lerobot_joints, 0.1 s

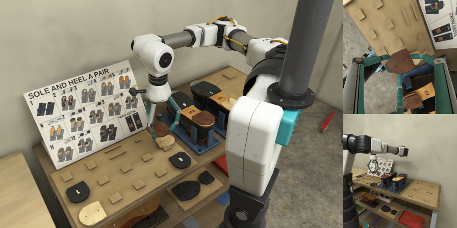R joints 80 45 -79 122 -96 96 -26, 382 -105 147, 2 1 -100, 19 -98 0, 69, tips 0 -39 199, 36 21 199, -37 21 199. Torso joints 365. Base. Camera -67 510 823, 42 -66 -62, -84 -54 0
{"j1.pos": 80.3, "j2.pos": 45.5, "j3.pos": -78.7, "j4.pos": 121.9, "j5.pos": -96.3, "j6.pos": 96.4, "j7.pos": -26.0, "grip.pos": 40, "thumb_x.pos": 0.0, "thumb_y.pos": -39.2, "thumb_z.pos": 198.8, "index_x.pos": 35.7, "index_y.pos": 21.2, "index_z.pos": 199.3, "middle_x.pos": -36.6, "middle_y.pos": 21.1, "middle_z.pos": 199.3, "t1.pos": 364.9, "forward.pos": 0.0, "left.pos": 0.0, "turn_left.pos": 0.0}

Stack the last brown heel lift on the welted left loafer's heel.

{"j1.pos": 80.5, "j2.pos": 57.4, "j3.pos": -76.3, "j4.pos": 129.5, "j5.pos": -92.9, "j6.pos": 97.1, "j7.pos": -30.3, "grip.pos": 31, "thumb_x.pos": 0.0, "thumb_y.pos": -21.9, "thumb_z.pos": 195.5, "index_x.pos": 12.4, "index_y.pos": 7.2, "index_z.pos": 193.5, "middle_x.pos": -13.2, "middle_y.pos": 6.7, "middle_z.pos": 194.2, "t1.pos": 364.9, "forward.pos": 0.1, "left.pos": 0.0, "turn_left.pos": 0.0}
